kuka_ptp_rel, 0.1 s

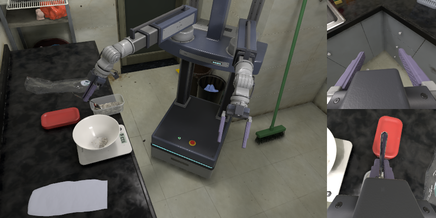R joints 15 54 70 -16 -57 28, 667 -391 115, 47 -36 -81, -61 -79 0, 8. L joints 10 4 26 1 -35 0, 666 279 171, 81 14 -57, 17 -99 0, 80. Torso joints 565. Camera 1329 259 901, -67 -27 -69, -41 91 5

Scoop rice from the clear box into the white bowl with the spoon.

R: GRIP(0.0)
